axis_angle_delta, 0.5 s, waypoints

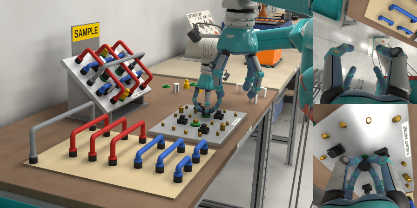R 393 -284 35, 1 0 -100, 6 100 0, 20, tips 0 -17 123, 16 0 122, 0 17 122, -18 0 122. L 398 299 255, 0 -1 -100, 71 -71 0, 70, tips 0 42 123, 41 0 123, 0 -41 123, -41 0 123. Base. Camera 543 1217 477, 1 -96 -27, -100 -2 3

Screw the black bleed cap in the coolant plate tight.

right position: -0.1 0.1 -0.1; rotation: 0.04 0.02 -1.00 10.4; gripper: 0.5; thumb: 0.0 2.2 -1.3; index: -2.8 0.0 -1.9; middle: 0.0 -2.8 -1.9; ring: 2.8 0.0 -1.8
left position: 0.0 0.0 0.0; thumb: 0.0 0.0 0.0; index: 0.1 0.0 0.0; middle: 0.0 -0.1 0.0; ring: -0.1 0.0 0.0
